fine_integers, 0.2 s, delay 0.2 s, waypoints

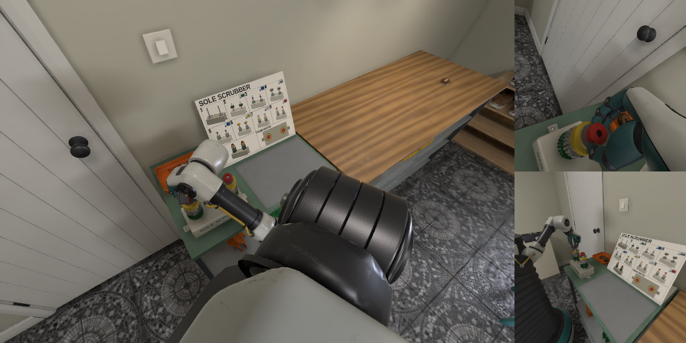R 397 -239 181, 0 1 -100, 97 26 0, 25, tips 14 26 124, 24 66 125, 6 66 125, -10 43 55, -22 42 51. Base. Head -57 52. Camera 29 -66 750, 33 -51 -79, -84 -54 0
39709,-23863,18099,-19102,-24910,-111,2451,1423,2650,12411,2420,6575,12494,635,6626,12453,-1012,4313,5548,-2210,4177,5066,0,0,0,-9980,9110

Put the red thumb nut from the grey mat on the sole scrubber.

39763,-23919,17986,-20045,-24117,5,2975,1509,2292,12425,2425,6896,12503,638,6948,12464,-1025,4340,5537,-2118,4035,5193,-19,10,-3,-9952,9108
